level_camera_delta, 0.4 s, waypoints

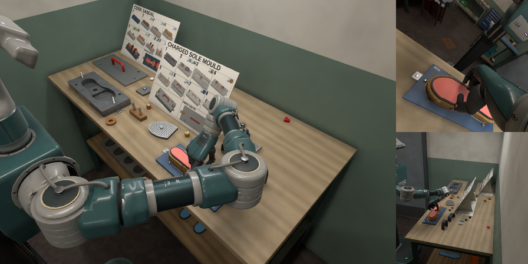R 14 702 577, 2 100 -3, -71 -1 -70, 16, tips 16 25 106, 17 69 107, 6 43 73, -10 40 65, -21 39 59. Base. Camera 772, 0 68 74, 100 1 0

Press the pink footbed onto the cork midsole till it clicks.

R506507494500499500503t501498501i500502501m500500501r500500501l500501501 B500500500
